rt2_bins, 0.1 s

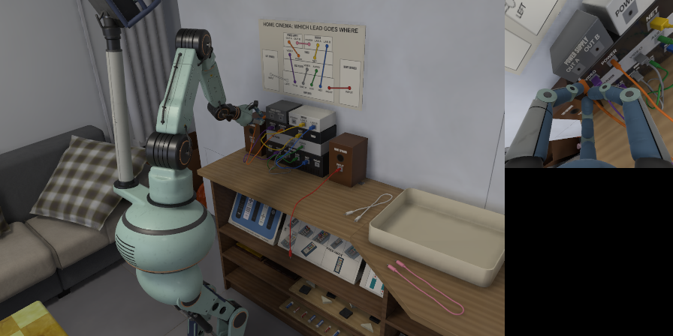R 574 169 243, 89 -5 -45, -45 -23 -86, 7, tips 0 -18 147, 9 2 137, -8 2 137. Base. Camera -714 -1109 923, 61 65 -45, 70 -71 -7

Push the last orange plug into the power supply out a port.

0 133 128 128 128 126 127 255 128 128 128 128 128 128 128 128 128 128 128 128
